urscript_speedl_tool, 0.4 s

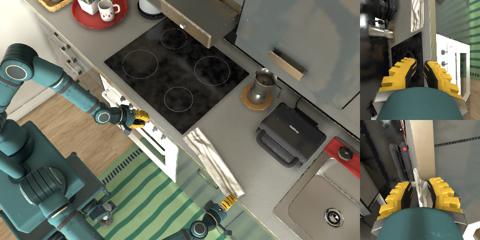R 254 1320 292, 73 20 66, -14 98 -13, 32. L -114 1218 607, 80 59 15, -54 80 -27, 16. Camera 2226, 3 89 45, 100 -3 0

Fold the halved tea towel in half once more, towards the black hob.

speedl(in_tool([-0.006, -0.017, 0.005, 0.00, 0.00, 0.00]), a=5) # right
rq_move(166) # right
speedl(in_tool([0.000, 0.000, 0.000, 0.00, 0.00, 0.00]), a=5) # left
rq_move(214) # left
